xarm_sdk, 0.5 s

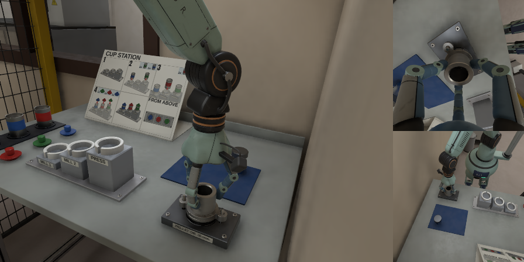R 367 -258 927, 0 0 -100, -43 90 0, 47, tips 0 -31 146, 29 16 146, -26 15 146. Camera -54 -390 1259, 86 32 -40, 36 -93 5
arm.set_servo_cartesian([366.8, -258.4, 926.6, -180.0, -0.2, -154.4])
arm.set_gripper_position(279)
arm.move_thumb(0.0, -31.4, 146.2)
arm.move_index(28.6, 16.4, 145.9)
arm.move_middle(-25.5, 14.8, 146.2)

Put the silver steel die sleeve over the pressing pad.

arm.set_servo_cartesian([366.8, -258.4, 921.3, -179.9, -0.1, -154.3])
arm.set_gripper_position(189)
arm.move_thumb(0.0, -6.5, 135.6)
arm.move_index(0.4, -3.2, 129.9)
arm.move_middle(2.8, -2.6, 130.1)
